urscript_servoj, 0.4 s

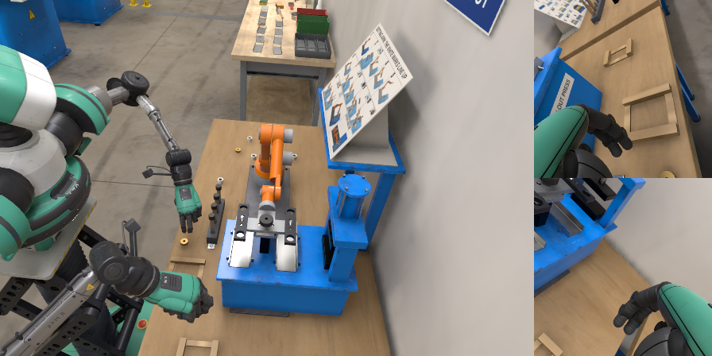R joints 37 68 -21 130 64 -82 34, 434 -243 314, 1 1 -100, 98 20 1, 37, tips 15 21 124, 24 73 125, 7 73 126, -10 40 66, -21 39 60. L joints 49 80 -76 130 78 -38 -21, 319 171 109, -1 0 -100, -41 91 0, 37, tips 15 -20 125, 23 -73 126, 6 -73 125, -10 -40 66, -21 -39 59. Torso joints 338. Base. Camera 582 -625 1005, 0 77 -64, 100 5 6
servoj([0.6469, 1.1895, -0.3623, 2.2613, 1.1147, -1.4376, 0.6000]) # right
rq_move(156) # right
set_thumb([0.015, 0.021, 0.124]) # right
set_index([0.024, 0.073, 0.125]) # right
set_middle([0.007, 0.073, 0.126]) # right
set_ring([-0.010, 0.040, 0.066]) # right
set_little([-0.021, 0.039, 0.060]) # right
servoj([0.8500, 1.3990, -1.3250, 2.2733, 1.3693, -0.6553, -0.3628]) # left
rq_move(156) # left
set_thumb([0.015, -0.020, 0.125]) # left
set_index([0.023, -0.073, 0.126]) # left
set_middle([0.006, -0.073, 0.125]) # left
set_ring([-0.010, -0.040, 0.066]) # left
set_little([-0.021, -0.039, 0.059]) # left
set_torso([0.338])
set_base([0.000, 0.000, 0.0000])

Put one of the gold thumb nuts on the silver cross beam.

servoj([0.6419, 1.1912, -0.3629, 2.2623, 1.1123, -1.4333, 0.6008]) # right
set_thumb([0.015, 0.020, 0.124]) # right
set_middle([0.007, 0.074, 0.125]) # right
set_little([-0.021, 0.039, 0.059]) # right
servoj([0.8438, 1.3711, -1.4306, 2.2230, 1.3432, -0.5803, -0.4400]) # left
rq_move(155) # left
set_torso([0.340])
